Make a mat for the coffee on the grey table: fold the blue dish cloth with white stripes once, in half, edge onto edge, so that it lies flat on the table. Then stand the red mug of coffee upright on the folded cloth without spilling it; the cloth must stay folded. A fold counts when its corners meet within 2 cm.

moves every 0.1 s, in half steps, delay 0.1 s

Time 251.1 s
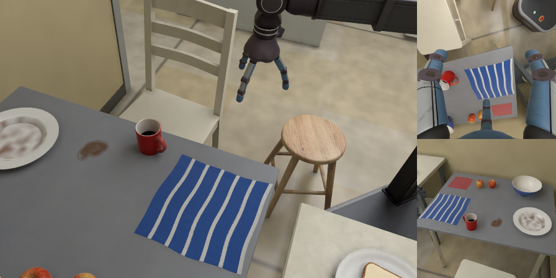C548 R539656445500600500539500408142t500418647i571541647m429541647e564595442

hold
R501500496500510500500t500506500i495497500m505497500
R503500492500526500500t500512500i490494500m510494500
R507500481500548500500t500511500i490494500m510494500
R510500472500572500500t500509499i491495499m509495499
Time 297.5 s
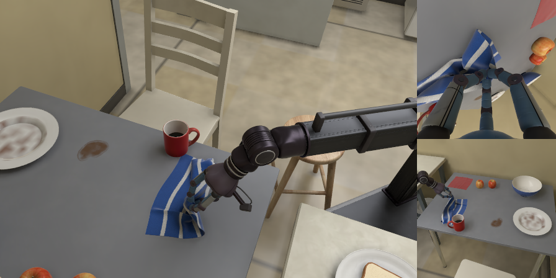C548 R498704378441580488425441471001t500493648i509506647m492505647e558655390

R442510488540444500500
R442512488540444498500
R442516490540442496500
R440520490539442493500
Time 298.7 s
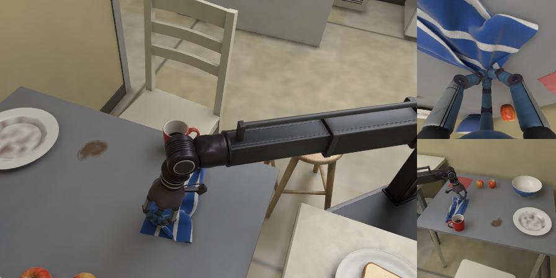C548 R474715374479598496474490404001t500494648i509506647m492505647e512655382

R496504501506498469500
hold
hold
hold
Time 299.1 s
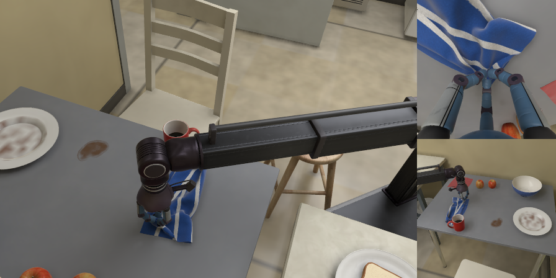C548 R474716375500600500475500403001t500494648i509506647m492505647e498655380

hold
hold
R498500498500508500500
R495500495500518500500
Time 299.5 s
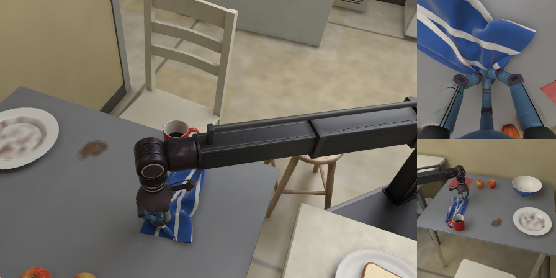C548 R474716375500600500475500403001t500494648i509506647m492505647e498655380

R490500489500532500500
R488500486500544500500
R488500484500552500500
R488500484500554500500
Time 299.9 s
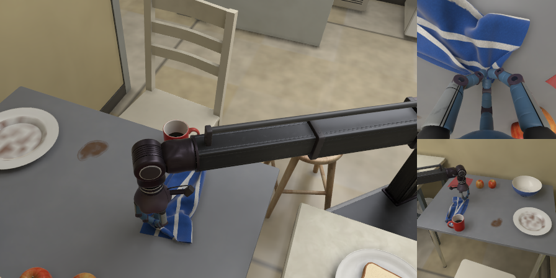C548 R472716373500600500458500409001t500494648i509506647m492505647e497655379

R487500482500556500500
R485500482500554500500
R488500484500548500500
R490500489500538500500
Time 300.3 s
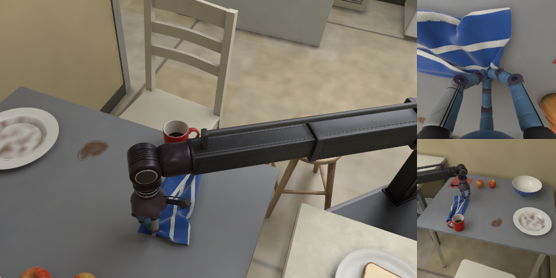C548 R470716370500600500431500427001t500494648i509506647m492505647e494655375

R493500493500524500500
hold
hold
R500500500
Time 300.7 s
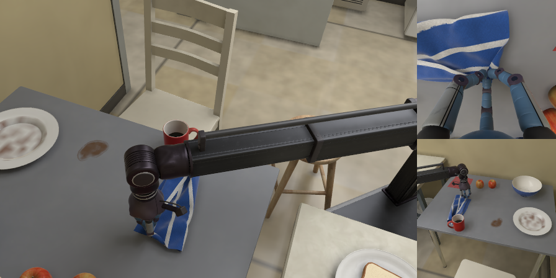C548 R469716369500600500424500435001t500494648i509506647m492505647e494655375

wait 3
R500500502490500499500
R501498504477500497500
R501492506461502495500
R503484508449502493500
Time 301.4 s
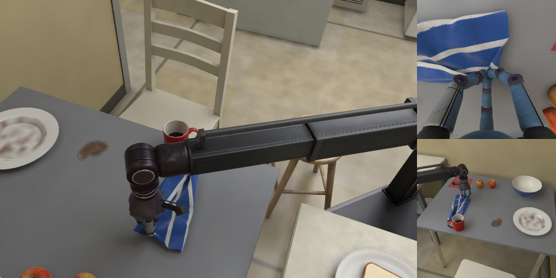C548 R469716369501600496424498435001t500494648i509506647m492505647e493655377

R507472507440506490500
R513460508436510489500
R523450505437518484500
R532446500442526478500
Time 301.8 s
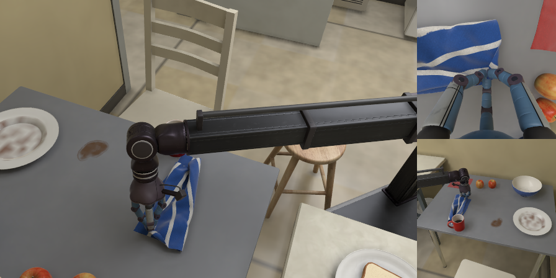C548 R470713369505594467422483440001t500494648i509506647m492505647e492655393

R544446496452536472500
R553448491461542465500
R563456485468544462500
R566462481476546457500
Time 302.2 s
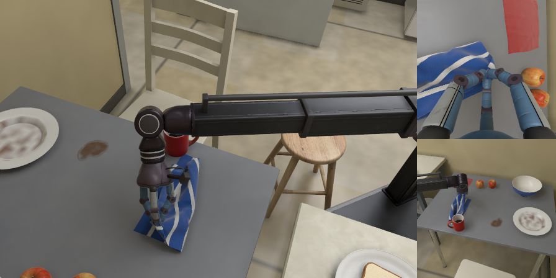C548 R477704368508581441411480460001t500494648i509506647m492505647e496655406

R568470480484548456500
R570474478489548453500
R571480476493548452500
R571486474497546450500
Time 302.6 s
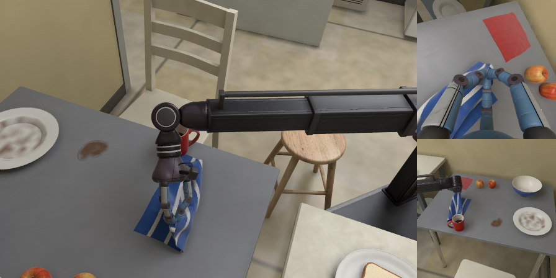C548 R487699365509572431401499486001t500494648i508506647m492505647e506655409

R571492472501546449500
R571496472503546451500
R571500470507546451500
R571504470510546452500
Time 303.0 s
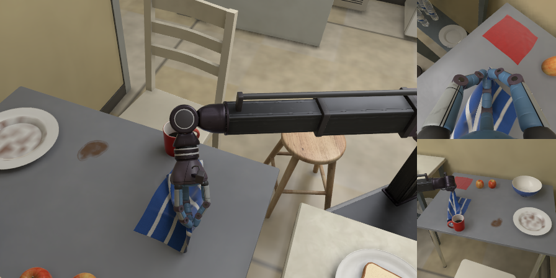C548 R500697360510569428405529514001t500494648i509506647m492506647e520655406

R568510468514548454500
R569514470516548455500
R568520468520548457500
R566526467524548458500
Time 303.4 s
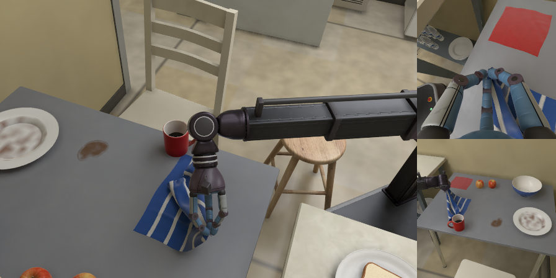C548 R511699355509571430422549539001t500494648i509506647m493506647e531655400

R564534467529548462500
R560540467536546467500
R554546468543544474500
R544550470550538483500
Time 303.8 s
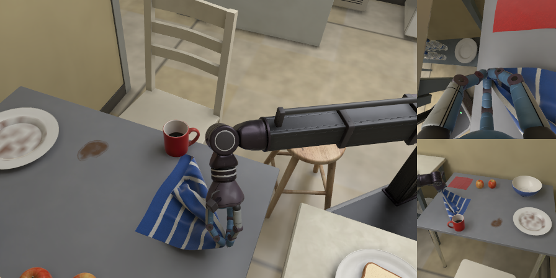C548 R519703351509578438443555562001t500494648i509506647m493506647e539655393

R533552473557532492500
R523550477562522497500
R514544482565514503500
R506532485566508507500
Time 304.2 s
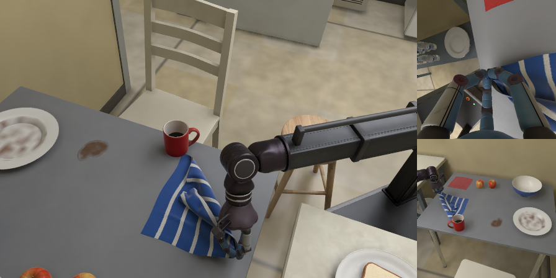C548 R526713347505594466461533586001t500494648i509506647m493506647e547655373

R503520490558504508500
R501510492546502508500m517488488
R501504496529502504500
hold
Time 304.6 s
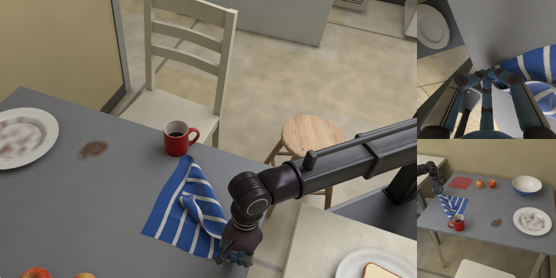C548 R526716346501600493463507593001t500494648i509506647m493506647e549655360

R500500498506500501500
hold
hold
R500500500
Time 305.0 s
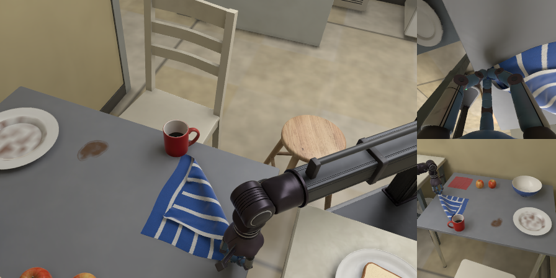C548 R526716346500600500463500593001t500494648i509506647m493506647e549655356

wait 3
R500504500
R500512500e500512498
R500516500e500518498
R500514500e500516498
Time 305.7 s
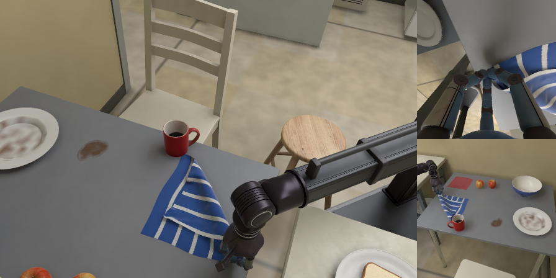C548 R526717346500600500463500593001t500494648i509506647m493506647e549655356

hold
R500504500
hold
hold
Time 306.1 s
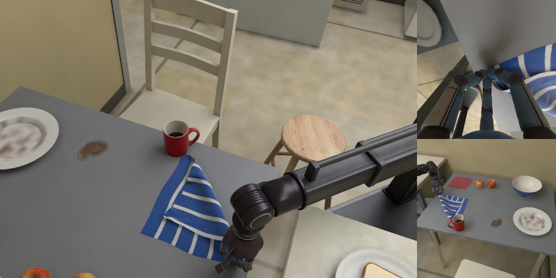C548 R526719346500600500463500593001t500494648i509506647m493506647e549657356

hold
Rt500514492i485491490m516489489
Rt500504495i493495494m507494494
Rt500490498i505502498m494502498
Rt500484499i511506500m488506500
Rt500484500i512507501m487507501
Rt500491501m491505501
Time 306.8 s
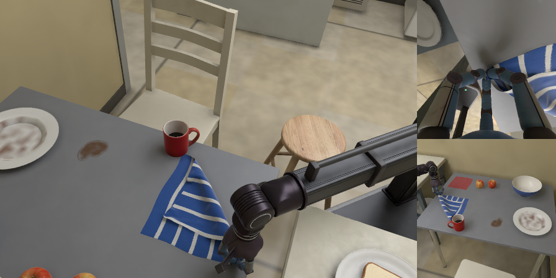C548 R526719346500600500463500593012t500485646i512507645m488507645e549657356

Ri503502501
hold
Rt500501500
hold
Rm501500500
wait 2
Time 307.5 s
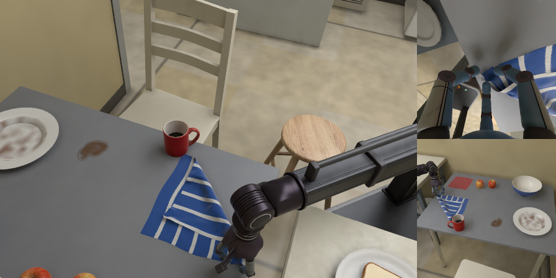C548 R526719346500600500463500593030t500477647i520512647m480512646e549657356

hold
R500498500
R500488500e500488498
R500470500e500470498
R500452500e500454498
R500434500e500444498
R500426500e500440498
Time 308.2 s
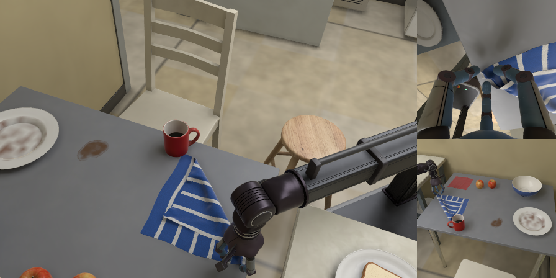C548 R526715346500600500463500593030t500477647i520512647m480512646e549654356

R500426500e500438498
R500426500e500438498
R500424500e500438498
R500428500e500438498
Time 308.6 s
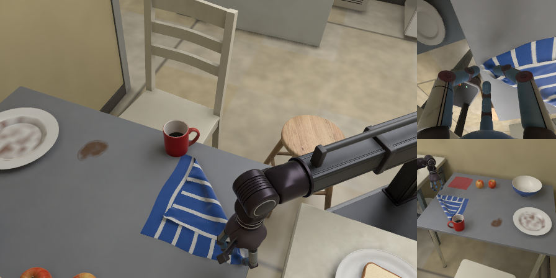C548 R526705346500600500463500593030t500477647i520512647m480512646e549644356

R500436500e500438498
R500452500e500452500
hold
hold
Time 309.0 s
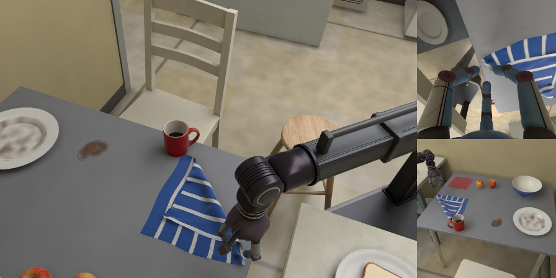C548 R526696346500600500463500593030t500477647i520512647m480512646e549634356

hold
hold
R491500521t500497500i502501500m497501500
R480500545500502500500t500491500i507504500m492504500
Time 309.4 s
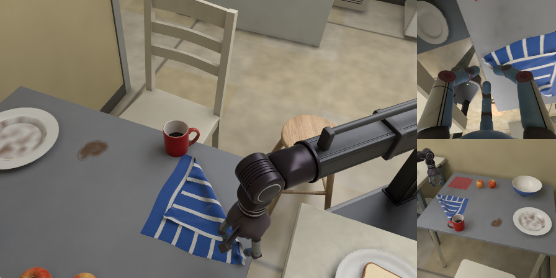C548 R526694346500600500463500593030t500477647i520512647m480512646e549633356

R465500580t500486500i512507500m488507500
R454500607t500484500i515509500m485509500
R447500626500502500500t500483500i516509500m484509500
R442500633t500483500i516509500m484509500
